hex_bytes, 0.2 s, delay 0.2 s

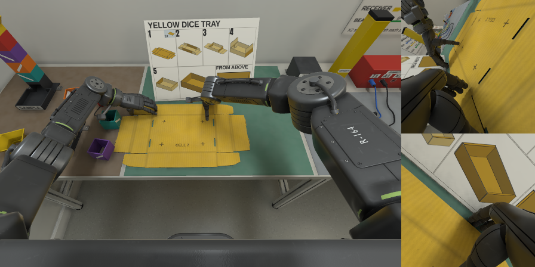R 26 606 502, 0 99 -10, 0 10 99, 81, tips 12 -11 103, 17 89 104, 4 90 105, -10 90 102, -24 88 86. L -231 607 484, 13 96 26, -99 13 0, 81, tips 13 11 103, 18 -89 104, 4 -89 106, -11 -90 102, -24 -88 86. Base. Head 0 57. Camera 1424, 0 84 54, 100 0 0

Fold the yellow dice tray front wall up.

73B75A80D8008008000008008008008008008008008008008008008008008008008AC73A7EA800800800000800800800800800800800800800800800800800800800800800800800800
